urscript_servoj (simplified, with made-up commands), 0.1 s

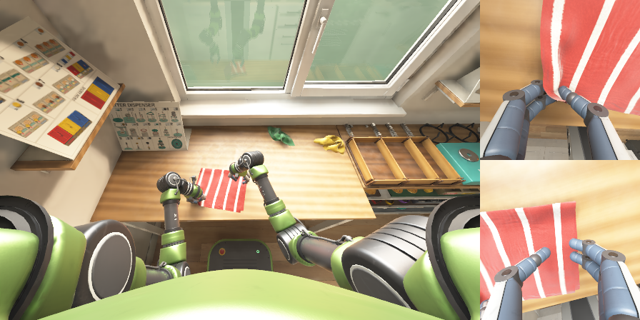R joints -24 6 97 -150 82 -56, 474 1 832, 0 -7 -100, -17 -98 7, 29, tips 0 -23 146, 12 22 146, -12 22 147. L joints 14 -13 111 -140 106 -95, 371 221 805, 0 0 -100, -1 -100 0, 0, tips 0 5 147, 12 -14 146, -12 -10 146. Torso joints 648. Base. Head 0 58. Camera 102 1 1640, 53 0 -85, 0 -100 0
right: servoj([-0.4110, 0.0975, 1.6989, -2.6227, 1.4287, -0.9699])
right: rq_move(197)
right: set_thumb([0.000, -0.023, 0.146])
right: set_index([0.012, 0.022, 0.146])
right: set_middle([-0.012, 0.022, 0.147])
left: servoj([0.2411, -0.2210, 1.9391, -2.4353, 1.8438, -1.6662])
left: rq_move(255)
left: set_thumb([0.000, 0.005, 0.147])
left: set_index([0.012, -0.014, 0.146])
left: set_middle([-0.012, -0.010, 0.146])
set_torso([0.648])
set_base([0.000, 0.000, 0.0000])
set_head([-0.0013, 1.0128])

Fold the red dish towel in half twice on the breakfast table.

right: servoj([-0.4867, -0.0337, 1.8670, -2.6512, 1.4871, -0.9483])
right: rq_move(196)
right: set_thumb([0.000, -0.024, 0.146])
right: set_index([0.012, 0.023, 0.146])
right: set_middle([-0.012, 0.023, 0.146])
left: servoj([0.2390, -0.2205, 1.9389, -2.4350, 1.8426, -1.6641])
left: set_thumb([0.000, -0.026, 0.125])
left: set_index([0.012, 0.009, 0.136])
left: set_middle([-0.012, 0.012, 0.135])
set_base([0.000, 0.000, -0.0002])
